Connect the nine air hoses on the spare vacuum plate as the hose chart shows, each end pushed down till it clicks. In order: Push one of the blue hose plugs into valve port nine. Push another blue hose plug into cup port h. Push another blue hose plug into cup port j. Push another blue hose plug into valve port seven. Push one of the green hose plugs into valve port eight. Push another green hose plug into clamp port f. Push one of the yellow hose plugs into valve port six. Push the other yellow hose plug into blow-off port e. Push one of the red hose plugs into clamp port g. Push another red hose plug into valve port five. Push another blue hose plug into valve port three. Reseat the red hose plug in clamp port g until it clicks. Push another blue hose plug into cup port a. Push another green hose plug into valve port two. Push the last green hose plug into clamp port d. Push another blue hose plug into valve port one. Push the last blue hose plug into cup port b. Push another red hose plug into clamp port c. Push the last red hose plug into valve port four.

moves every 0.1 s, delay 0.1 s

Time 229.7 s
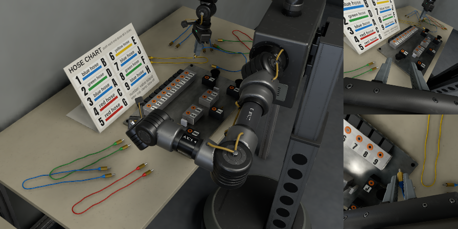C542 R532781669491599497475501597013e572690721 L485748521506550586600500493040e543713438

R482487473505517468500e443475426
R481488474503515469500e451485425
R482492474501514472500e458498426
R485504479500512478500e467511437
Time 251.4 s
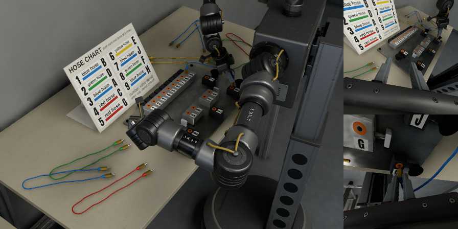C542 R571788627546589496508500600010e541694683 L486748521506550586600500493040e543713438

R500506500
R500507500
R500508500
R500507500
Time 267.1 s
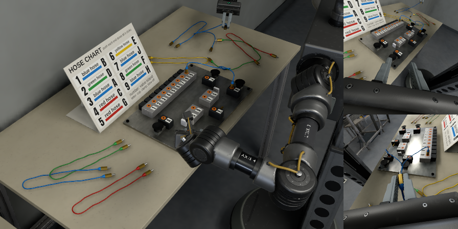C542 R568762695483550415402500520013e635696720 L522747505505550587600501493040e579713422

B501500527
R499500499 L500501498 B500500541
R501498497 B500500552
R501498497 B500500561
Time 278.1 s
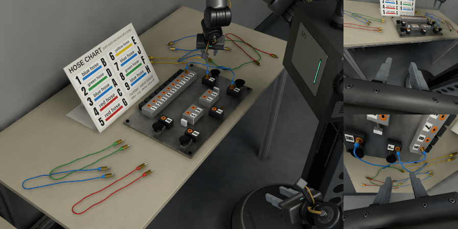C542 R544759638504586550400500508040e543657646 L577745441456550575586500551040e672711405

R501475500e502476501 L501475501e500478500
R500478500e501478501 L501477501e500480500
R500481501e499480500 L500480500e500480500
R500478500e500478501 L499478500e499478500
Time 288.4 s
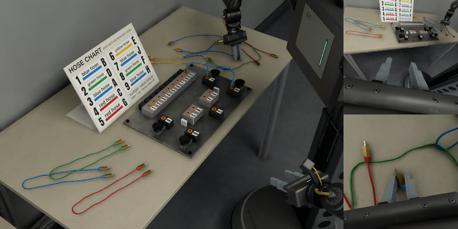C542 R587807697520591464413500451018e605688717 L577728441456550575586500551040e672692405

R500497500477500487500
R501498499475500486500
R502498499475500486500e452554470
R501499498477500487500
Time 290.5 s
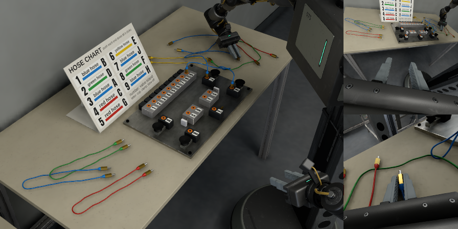C542 R587805697542551425413500451013e577720697 L577728441456550575586500551040e672692405

R478464501509493505500
R466459499512489509500e494444514
R457458498515485511500
R451458496516483512500
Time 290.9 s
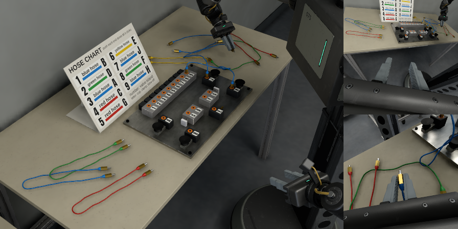C542 R576792698544564437419499442013e574701703 L577728441456550575586500551040e672692405

R448459493516483513500
R446460489515483515500
R446461486515483516500
R447464480514483518500e499473498
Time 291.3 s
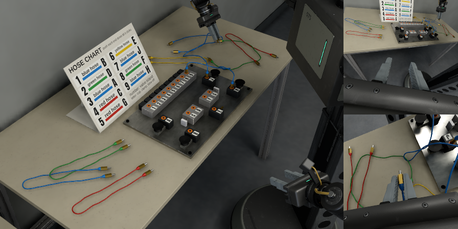C542 R556776694542583463434500424013e577685706 L577728441456550575586500551040e672692405

R447468475513483519500
R448476469512482521500
R450483464512482522500
R453490459510481524500
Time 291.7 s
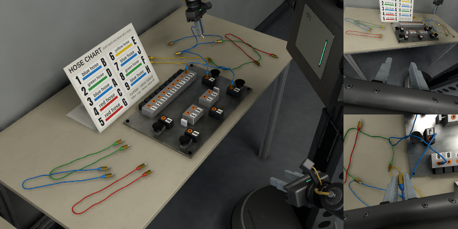C542 R538765686527595485452500412013e575675705 L577728441456550575586500551040e672693405

R457494455509481525500
R465497453507481525500e490493492
R470498450505480526500e491496493
R476499450503480526500e494508497
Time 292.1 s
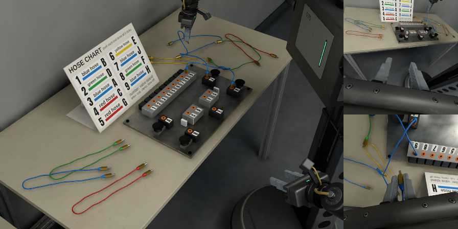C542 R520762667491600502479501402013e570672701 L577728441456550575586500551040e672693405

R481500450501480527500 Le500501501
R487504454500482526500
R491509457499483524500
R495520466498486519500
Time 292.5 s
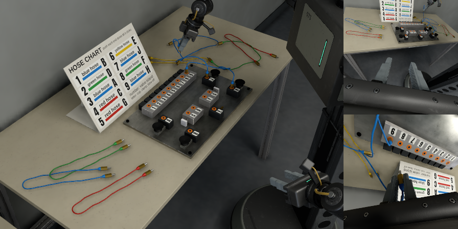C542 R512763647457590498505500400013e568676700 L577728441456550575586500551040e672693405

R498534476498489513500
R500547489498494507500e501528500
R500552497
R501545502
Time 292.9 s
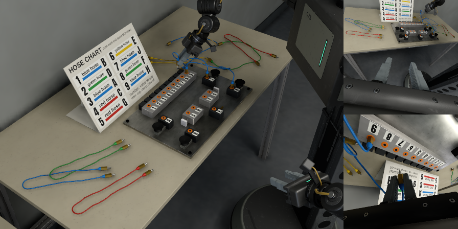C542 R511776638444582490517500402013e567685699 L577728441456550575586500551040e672693405

R501531502
R502517502
hold
R501502502
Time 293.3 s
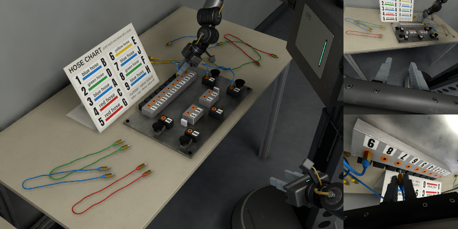C542 R511787638444582489518500402013e566692698 L577728441456550575586500551040e672693405

hold
hold
hold
hold
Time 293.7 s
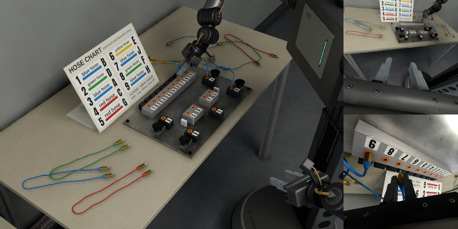C542 R511787639444582489518500402013e566693698 L577728441456550575586500551040e672693405

hold
hold
hold
hold
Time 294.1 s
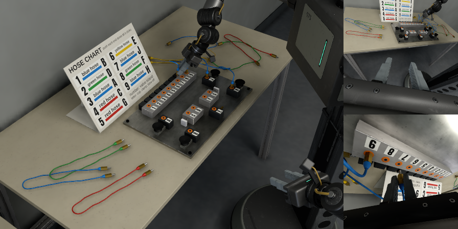C542 R511787639444582490518500402013e566693698 L577728441456550575586500551040e672693405

hold
hold
hold
hold
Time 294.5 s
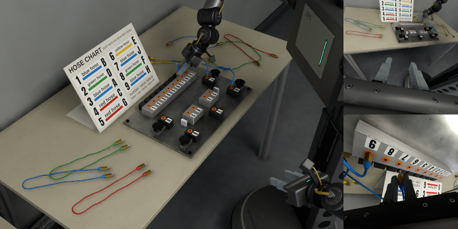C542 R511787639444582490518500402013e566693698 L577728441456550575586500551040e672693405

hold
hold
hold
hold
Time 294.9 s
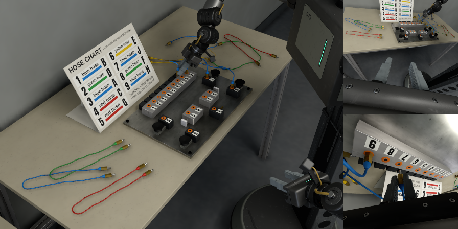C542 R511787639444582490518500402013e566693698 L577728441456550575586500551040e672693405

hold
hold
hold
hold
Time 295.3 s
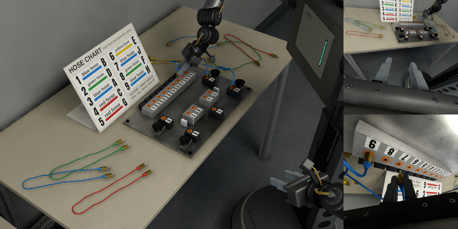C542 R511787639444582490518500402013e566693698 L577728441456550575586500551040e672693405

hold
hold
hold
hold
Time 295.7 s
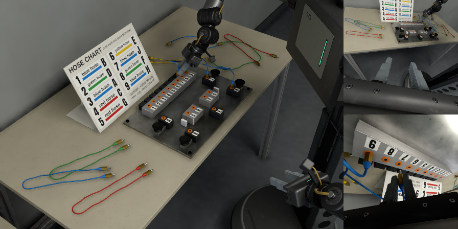C542 R511787639444582490518500402013e566693698 L577728441456550575586500551040e672693405

hold
hold
hold
hold
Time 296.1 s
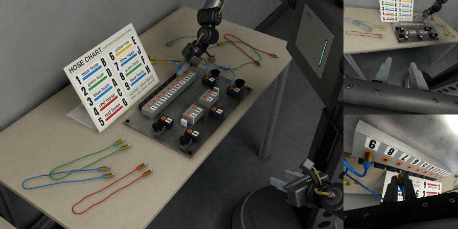C542 R511787639444582490518500402013e566693698 L577728441456550575586500551040e672693405

hold
hold
hold
hold
hold
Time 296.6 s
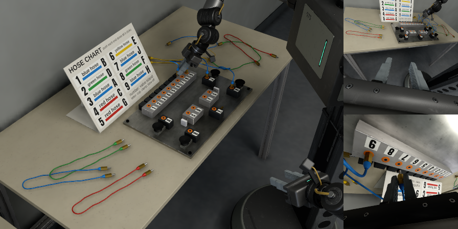C542 R511787639444582490518500402013e566693698 L577728441456550575586500551040e672693405

hold
hold
hold
hold
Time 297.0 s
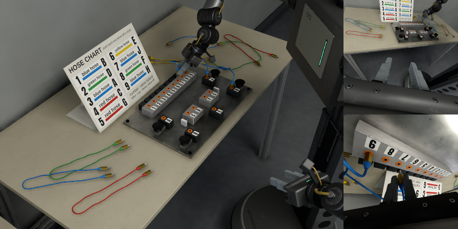C542 R511787639444582490518500402013e566693698 L577728441456550575586500551040e672693405

hold
R500503500501500498500
R501505500501500496500
R501507500501500494500
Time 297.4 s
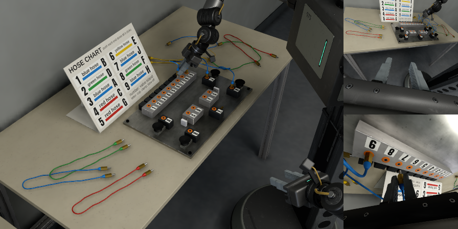C542 R511787639445583490518500402013e565693698 L577728441456550575586500551040e672693405

R501507500501500494500
hold
hold
hold
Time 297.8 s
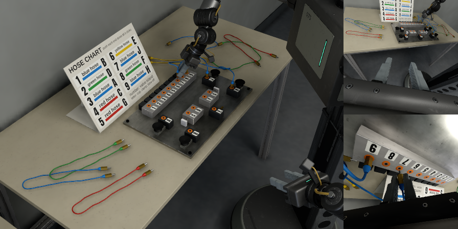C542 R512790639450586491518500402013e563692696 L577728441456550575586500551040e672693405

R500500500
R500502500
R500504500501500500500
R500506500
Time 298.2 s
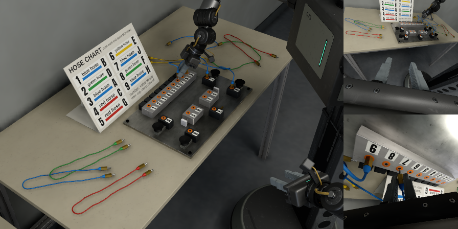C542 R512790639451586491518500402013e563692695 L577728441456550575586500551040e672693405

R500506500
R500506500
R500505500
R500506500
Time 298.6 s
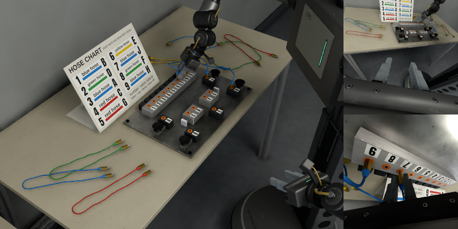C542 R511792639451587492518501402013e562694695 L577728441456550575586500551040e672693405

R501507500
R501508500
R500509500
R500509500
